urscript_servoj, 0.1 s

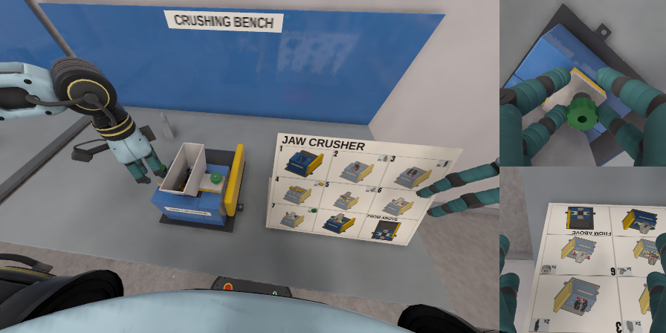R joints 90 99 -56 131 114 -115 -53, 284 -368 271, 0 0 -100, 0 100 0, 112, tips 19 -66 131, 19 66 131, -19 66 131, -19 -66 131. L joints -10 120 17 130 -63 76 83, 353 279 193, 0 0 -100, 78 62 0, 19, tips 19 18 131, 19 -17 131, -19 -20 132, -19 20 132. Torso joints 630. Camera 126 6 542, 60 5 -79, 9 -100 0
servoj([1.5715, 1.7272, -0.9832, 2.2822, 1.9817, -2.0062, -0.9246]) # right
rq_move(0) # right
set_thumb([0.019, -0.066, 0.131]) # right
set_index([0.019, 0.066, 0.131]) # right
set_middle([-0.019, 0.066, 0.131]) # right
set_ring([-0.019, -0.066, 0.131]) # right
servoj([-0.1674, 2.1005, 0.3037, 2.2738, -1.0950, 1.3192, 1.4406]) # left
rq_move(212) # left
set_thumb([0.019, 0.018, 0.131]) # left
set_index([0.019, -0.017, 0.131]) # left
set_middle([-0.019, -0.020, 0.132]) # left
set_ring([-0.019, 0.020, 0.132]) # left
set_torso([0.630])

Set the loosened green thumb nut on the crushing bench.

servoj([-0.1533, 2.1052, 0.3165, 2.2644, -1.0726, 1.3395, 1.4349]) # left
rq_move(211) # left
set_index([0.019, -0.018, 0.131]) # left
set_middle([-0.019, -0.006, 0.127]) # left
set_ring([-0.019, 0.009, 0.128]) # left
